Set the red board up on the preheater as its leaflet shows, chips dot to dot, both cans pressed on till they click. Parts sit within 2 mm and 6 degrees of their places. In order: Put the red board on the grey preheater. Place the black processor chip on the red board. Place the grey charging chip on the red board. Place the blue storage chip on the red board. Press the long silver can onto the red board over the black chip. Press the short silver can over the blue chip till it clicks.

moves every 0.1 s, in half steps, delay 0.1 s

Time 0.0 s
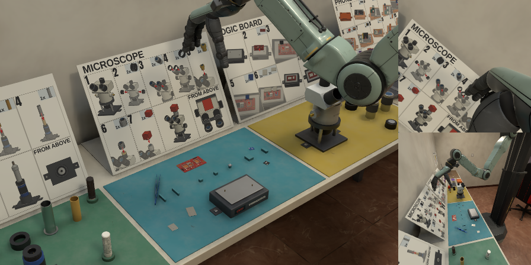C532 R506625541501600499432501573115t519487648i527625649m505626650r484626645e590611479

hold
Rm500498500
Ri497500500m500477498r500488501
Ri495500500m501448482r500451492
Ri494500499m502437455r502431465
Ri495500499m502456451r503443438
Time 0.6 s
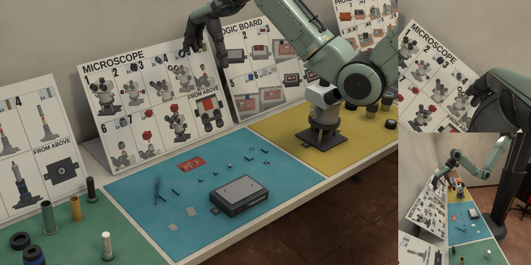C532 R506625541501600499432501573097t519487648i523624649m506582638r483588642e590611479

Rm502483467r504475447
Rm501496487
Rm500499493r500500492
Ri500501500m500500494
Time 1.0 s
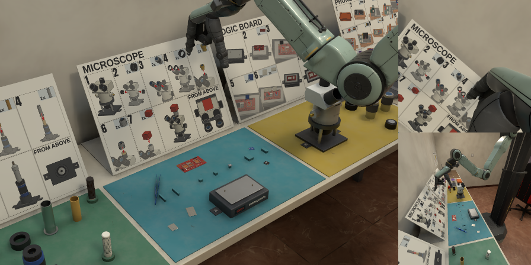C532 R506625541501600499432501573080t520487647i520620650m508553595r487548582e590611479

R497516492t500503501i500498500m500500496
R494540483498502501500t500507501i500496500
R489564471498506501500t500510501i500493500
R486580466499506503500t500510500i500492500
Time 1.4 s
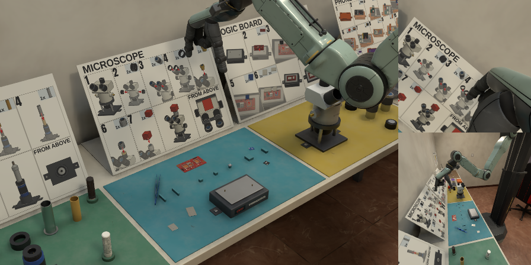C532 R505631538500600499433501574072t520493649i520616650m508553590r487548580e592613476

R486590462498506504500t500510500i500491500
R487590461498508504500t500510500i500491500
R487590461498508504500t500510499i500490495
R486590462499506503500t500510495i500490489
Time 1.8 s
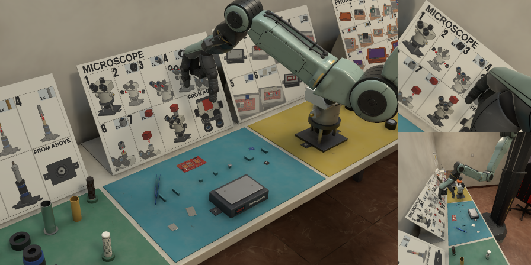C532 R502648531499600497437501577056t520504649i520606650m508553590r487548580e596616470

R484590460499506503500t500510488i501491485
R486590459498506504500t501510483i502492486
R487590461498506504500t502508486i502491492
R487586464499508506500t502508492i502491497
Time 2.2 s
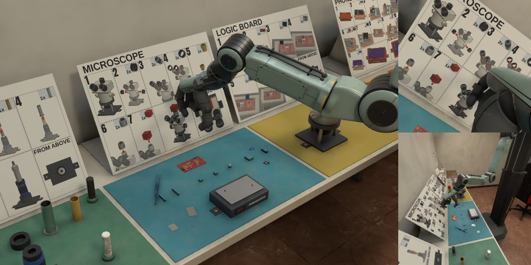C532 R498668522497600496440502580034t521519637i521591634m508553590r487548580e599618465

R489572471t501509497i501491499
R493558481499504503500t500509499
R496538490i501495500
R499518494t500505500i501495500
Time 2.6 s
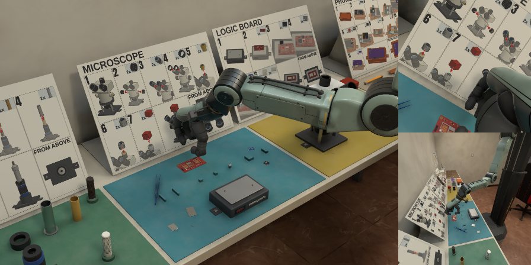C532 R496685516495600495444501583017t522530629i523580631m508552590r487548580e599618463

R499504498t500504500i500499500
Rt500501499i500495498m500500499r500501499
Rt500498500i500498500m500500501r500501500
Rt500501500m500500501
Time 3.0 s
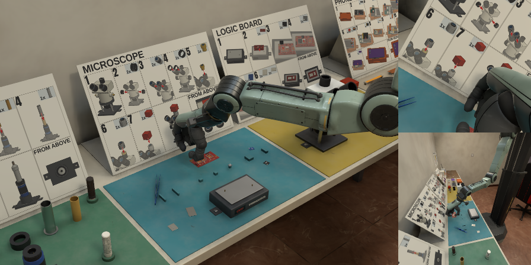C532 R495687515494600495444501583010t522535629i524576630m508552589r487548579e598618463

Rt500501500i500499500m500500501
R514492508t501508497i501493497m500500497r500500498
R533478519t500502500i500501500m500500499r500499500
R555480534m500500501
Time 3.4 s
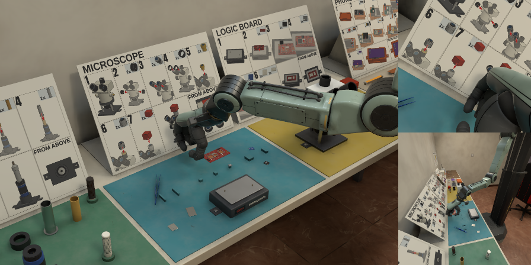C532 R496686516494600495444501583006t522537628i524572629m508552589r487549579e599619463

R573492549
R571508545
R553520533
R532520520
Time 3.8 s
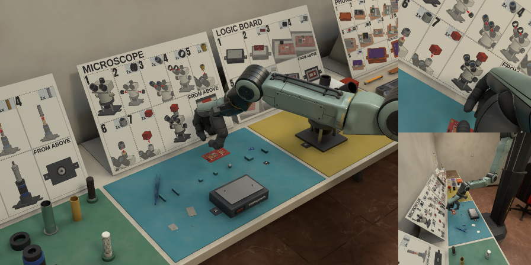C532 R512685525494600495444501583007t522537629i524575630m508552590r487548579e611622462

R513512509
R502502503
hold
hold
